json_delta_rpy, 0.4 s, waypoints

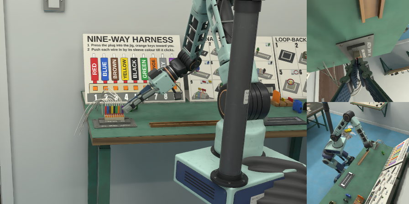R 518 68 58, 27 73 -62, -94 34 0, 5. Base. Camera -752 818 520, 79 -54 -28, -55 -83 5

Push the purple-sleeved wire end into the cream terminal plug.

{"arm": {"grip": 0.14}, "base": {"forward": -0.3, "left": -0.1, "turn_left": 0.0}}
